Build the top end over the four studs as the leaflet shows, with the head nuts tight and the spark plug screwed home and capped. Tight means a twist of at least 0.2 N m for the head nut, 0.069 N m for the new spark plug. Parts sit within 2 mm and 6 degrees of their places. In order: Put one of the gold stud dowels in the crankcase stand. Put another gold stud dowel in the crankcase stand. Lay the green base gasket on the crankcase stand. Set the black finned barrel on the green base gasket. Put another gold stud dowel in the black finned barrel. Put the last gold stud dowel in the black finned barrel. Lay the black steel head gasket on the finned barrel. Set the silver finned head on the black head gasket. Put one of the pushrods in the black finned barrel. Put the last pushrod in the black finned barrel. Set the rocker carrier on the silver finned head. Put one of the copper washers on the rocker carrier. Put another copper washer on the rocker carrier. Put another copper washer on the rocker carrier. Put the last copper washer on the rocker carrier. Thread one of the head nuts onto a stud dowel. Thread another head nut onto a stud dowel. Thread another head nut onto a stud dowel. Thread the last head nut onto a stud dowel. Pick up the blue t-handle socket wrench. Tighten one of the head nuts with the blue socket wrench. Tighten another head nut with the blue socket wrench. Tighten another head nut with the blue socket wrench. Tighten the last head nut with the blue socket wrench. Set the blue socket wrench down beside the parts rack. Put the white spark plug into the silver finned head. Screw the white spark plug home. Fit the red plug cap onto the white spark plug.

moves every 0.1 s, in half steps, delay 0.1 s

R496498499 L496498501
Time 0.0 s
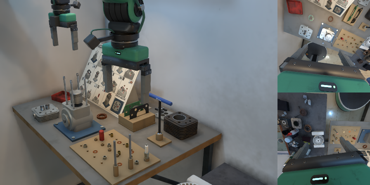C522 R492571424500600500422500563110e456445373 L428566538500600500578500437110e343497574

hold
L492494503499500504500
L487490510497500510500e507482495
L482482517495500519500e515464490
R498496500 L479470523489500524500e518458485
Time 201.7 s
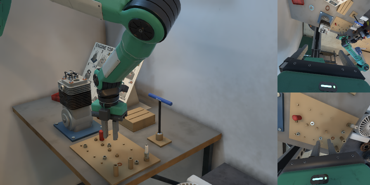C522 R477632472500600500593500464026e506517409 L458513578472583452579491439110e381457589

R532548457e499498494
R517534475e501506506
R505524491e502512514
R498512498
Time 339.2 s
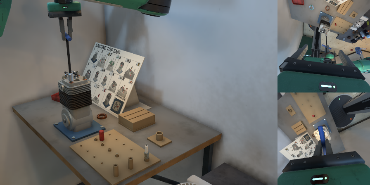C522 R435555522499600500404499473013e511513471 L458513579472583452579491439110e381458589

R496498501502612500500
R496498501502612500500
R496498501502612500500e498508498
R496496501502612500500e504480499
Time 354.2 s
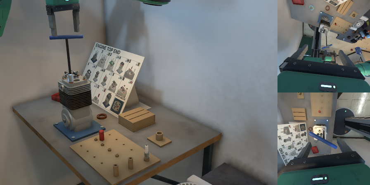C522 R434549522500600500446500416091e512505473 L458513579472583452579491439110e381457589

R496498501500382498500
R496498501500382500500
R496498499500382500500
R496498499500380500500
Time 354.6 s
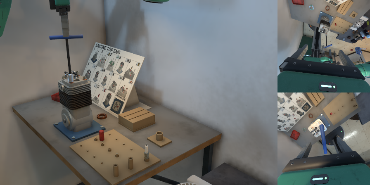C522 R434549522500600500541500409091e512504473 L458513579472583452579491439110e381457589

R496498501500380500500
R496498501500382498500e504490499
R498498498500382498500
R496498499500382500500
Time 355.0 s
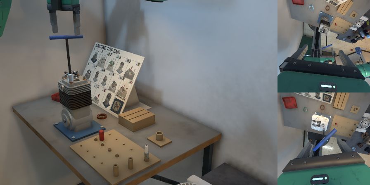C522 R434549522501600500597499475091e512502473 L458513579472583452579491439110e381458589

R496498499500382500500
R498502500500390500500
R498522500500430500500
R496540499
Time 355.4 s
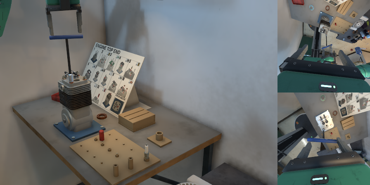C522 R434549522500600500588499548091e512502473 L458513578472583452579491439110e381458589

R496530499500496500500
R496510499
hold
hold
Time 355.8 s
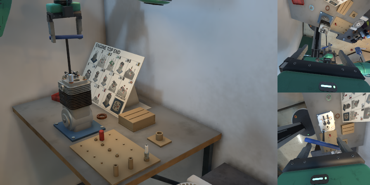C522 R434555522500600500581500558091e512506472 L458513579472583452579491439110e381458589

hold
R498498500500550500460
R498498500500600500460
R498500500500618500460e500506498
R498500498500618498460
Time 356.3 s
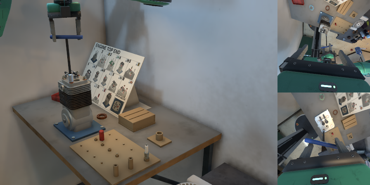C522 R434555522500600500597500525067e512507472 L458513579472583452579491439110e381458589

R496498499500618498460
R496498501500618500500
R496498501502620500500
R498498500502620500500
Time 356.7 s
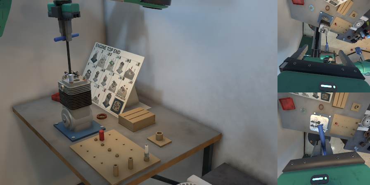C522 R434555522500600500581500441013e511509472 L458513579472583452579491439110e381458589

R498498500502618500500
R498498500500618500500
R496498501500620500500
R496498501500620500500
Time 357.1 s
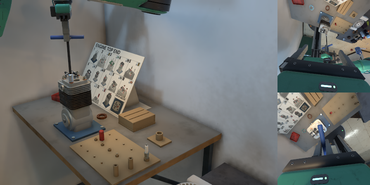C522 R434555522500600500493500400013e510513472 L458513578472583452579491439110e381458589

R496498501502618500500e498508498
R496498501502618500500
R498498500502618500500
R498498500502618500500e498504498
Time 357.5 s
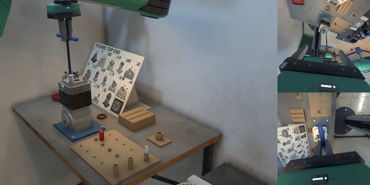C522 R434555522500600500425500434013e510515472 L458513578472583452579491439110e381457589

R496498501502620500500e504484499
R496500501500620500500
R496500501502618500500
R496498501502618500500e499510496
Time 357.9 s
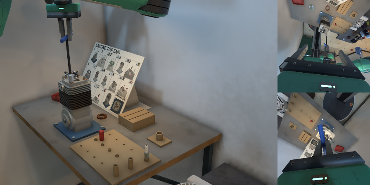C522 R435555522500600500402500518013e510515472 L458513578472583452579491439110e381457589

R498498500502620500500
R498498500502620500500e504488497
R498498498502618500500e504482497
R498498498502610500514
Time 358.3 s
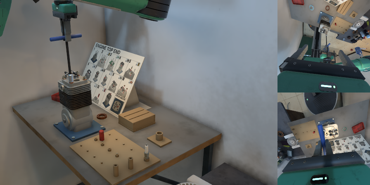C522 R434555522500600499452500588013e510515472 L458513578472583452579491439110e381458589

R496498501502570498509
hold
hold
R498498498
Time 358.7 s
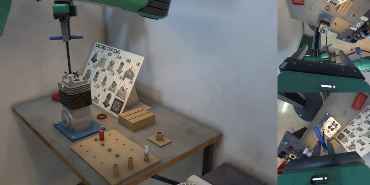C522 R434555522500600500503500600022e510515472 L458513578472583452579491439110e381457589

R498498498500500500500
hold
hold
hold
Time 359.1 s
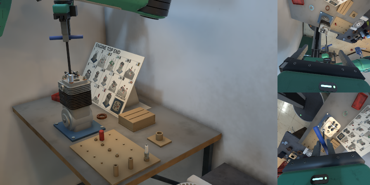C522 R434555522500600500503500600022e510515472 L458513578472583452579491439110e381457589

R496474499500450500540
R496454499500400500540
R496464501500382500540
R496486499500382498540e503480504
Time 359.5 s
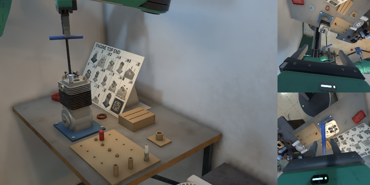C522 R435550522500600501457499590058e511512473 L458513579472583452579491439110e381457589

R496498499500382498526e502484502
R498500500500382500500
R496500501498382500500
R496498499498380498500
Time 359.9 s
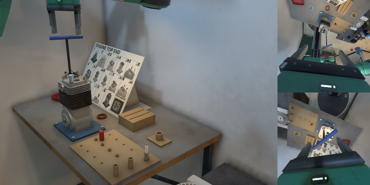C522 R435549522500600500403500524090e511508473 L458513579472583452579491439110e381458589

R496498499500380498500
R496498501500382500500
R496498501500382500500
R498500500500382500500
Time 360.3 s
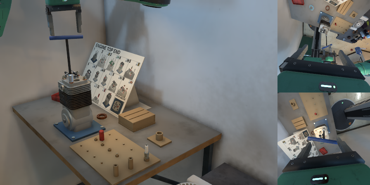C522 R434549522500600500421500439090e511507473 L458513579472583452579491439110e381458589

R498500498500382498500e504488497
R496498499500382498500
R496498499500380500500
R496498501500380500500
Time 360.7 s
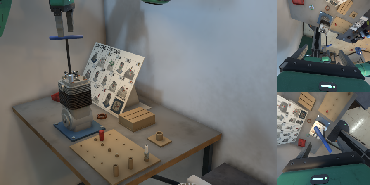C522 R434549522501600500498500400090e511505473 L458513578472583452579491439110e381457589

R498498500500382500500
R496498499500382498500
R496498499500382498500
R496498501500382500500
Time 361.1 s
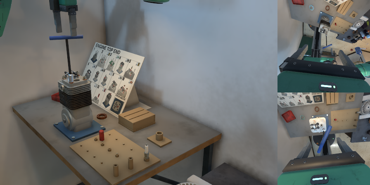C522 R434549522501600500577500436090e512504473 L458513578472583452579491439110e381458589

R498498500500382500500
R498498498500380500500e500488498
R496498499500380500500
R496502499500390500500
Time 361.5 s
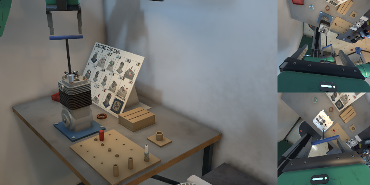C522 R434549522500600500598500520090e512503473 L458513579472583452579491439110e381458589

R498522498500432500500
R498542498500476498500
R498532498
R496510501500500500500
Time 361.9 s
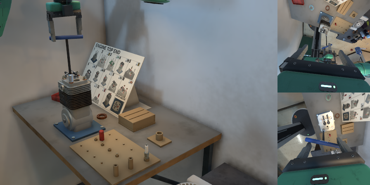C522 R434556522501600500582499558090e512506472 L458513579472583452579491439110e381458589

hold
hold
hold
hold
R498498500500550500460
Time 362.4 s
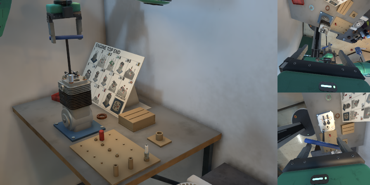C522 R434556522500600500582500558090e512506472 L458513579472583452579491439110e381457589

R496500501500600500460
R496500499500618500460
R496498499502618500460
R496498499502618500490
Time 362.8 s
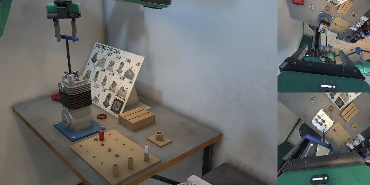C522 R434556522500600500600500492035e511508472 L458513579472583452579491439110e381457589

R496498499500618500490
R498498500500618500486e498508500
R498498500500620500500
R496498501500620500500
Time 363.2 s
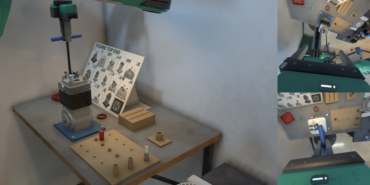C522 R434556522500600501557500418014e511511472 L458513579472583452579491439110e381458589

R496498501500618500500
R496498501500618500500
R496498501500620500500
R496498499502620500500
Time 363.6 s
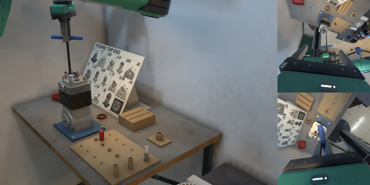C522 R434556522501600500471500404013e510514472 L458513578472583452579491439110e381458589

R496498499502618500500
R498498500502618502500e501496494
R498498500502618502500e505476495
R496498501502620500500
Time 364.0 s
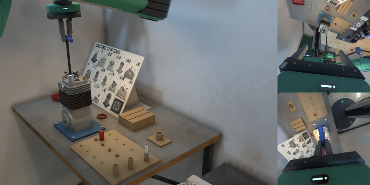C522 R435556522500600500407500462013e510516472 L458513578472583452579491439110e381458589

R496498501502620500500
R496498503502618500500
R498498502502618500500e501502496
R498498500502618500500e506478497
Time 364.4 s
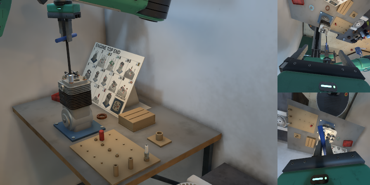C522 R434556522500600499413501549013e509517472 L458513579472583452579491439110e381458589

R498498500502620500500
R498498498502620498500
R496498499502610498514e500510498
R498498500502568498509
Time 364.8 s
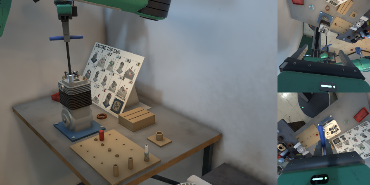C522 R434556522500600499483500598013e510516472 L458513579472583452579491439110e381458589

R498498500502524498500
hold
R496498499500500500500
hold
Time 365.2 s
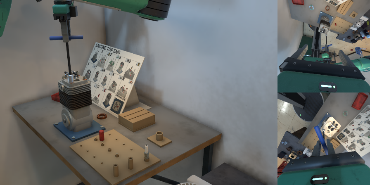C522 R434556522501600500503500600022e510516472 L458513578472583452579491439110e381458589

hold
hold
R496474499500450500540
R494452499500402500540
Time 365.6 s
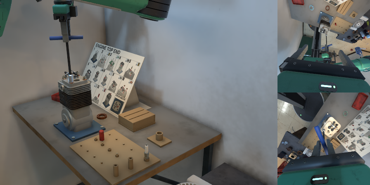C522 R434555522500600500499500600022e510516472 L458513579472583452579491439110e381458589

R494464499500384500540
R496488499500382498540
R498498498500382498527
R498500498498382500500
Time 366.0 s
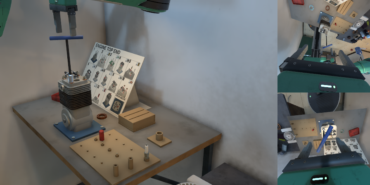C522 R434549522501600501423500564091e510511473 L458513579472583452579491439110e381458589

R498500498498382500500
R498498500500382500500e502488498
R496498501500382498500
R496502501500390498500
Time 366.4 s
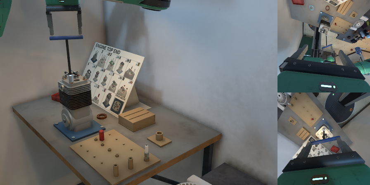C522 R435550522500600500402500480091e511509473 L458513578472583452579491439110e381458589

R496524501500432500500
R498542498500476500500
R497530496
R498510498
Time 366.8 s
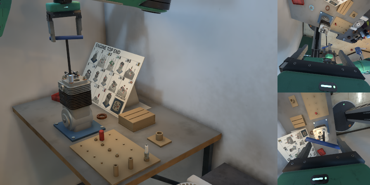C522 R434555522500600500419500442091e511511472 L458513579472583452579491439110e381458589

hold
hold
hold
hold
R496498499500500500460
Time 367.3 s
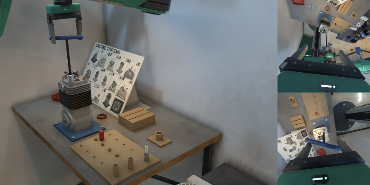C522 R434556522500600500418500442091e511512472 L458513579472583452579491439110e381458589

R496498499500500500460
R496498501500500500460
R496498501500500500460
R498498500500500500460
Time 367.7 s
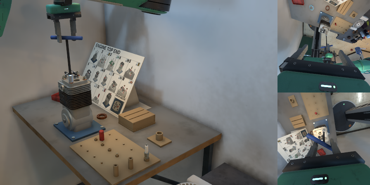C522 R434556522500600500418500442033e511512472 L458513578472583452579491439110e381458589

R498498498500500500477
hold
hold
R496498501500512498500
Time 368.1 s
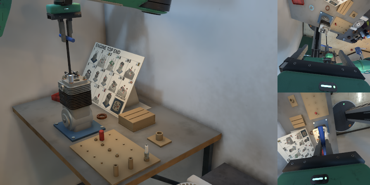C522 R434556522500600500418500442013e511512471 L458513579472583452579491439110e381458589

R496498501500532498500
R496498501500546500500
R498498500500550500500
R498498500500550500500
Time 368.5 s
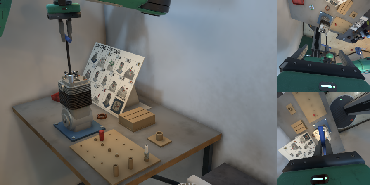C522 R434556522500600500407500465013e510513472 L458513579472583452579491439110e381458589

R496498499502550500500
R496498499502550500500e500500498
R498498500500550500500
R498498502500550500500
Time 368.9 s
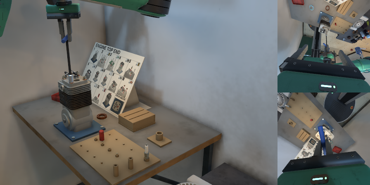C522 R434556522500600500400500507013e510514472 L458513578472583452579491439110e381458589

R496498501502550500500
R496498501502550500500
R498498500502550500500
R498498502502552500500
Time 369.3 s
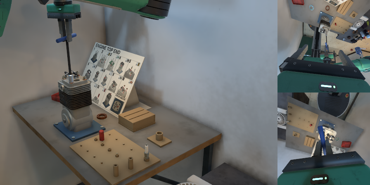C522 R434556522500600500408500538013e510515472 L458513578472583452579491439110e381458589

R498498502502552500500
R498498502502552498500
R498498500502554498500
R498498500502546500500
